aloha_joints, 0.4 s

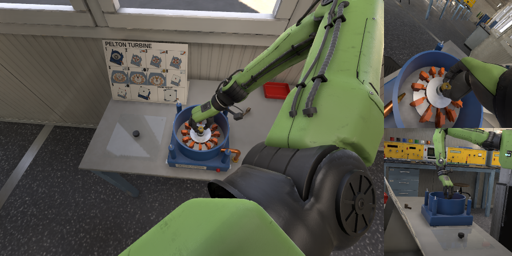R joints -53 115 117 7 67, 372 -294 136, 1 -1 -100, 53 85 -1, 16, tips 14 31 124, 25 61 126, 6 63 125, -10 43 56. Torso joints 705. Base. Head -37 57. Camera 105 -43 707, 43 -33 -84, -61 -80 0
[-0.921, 1.999, 2.034, 0.116, 1.163, 0.17, 0.014, 0.031, 0.124, 0.025, 0.061, 0.126, 0.006, 0.063, 0.125, -0.010, 0.043, 0.056, 0.705, 0.000, 0.000, 0.000, -0.651, 1.001]

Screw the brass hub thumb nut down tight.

[-0.899, 1.907, 2.119, -0.110, 1.330, 0.02, 0.018, 0.056, 0.114, 0.022, 0.046, 0.120, 0.006, 0.051, 0.119, -0.010, 0.043, 0.056, 0.705, 0.000, 0.000, 0.000, -0.650, 1.000]
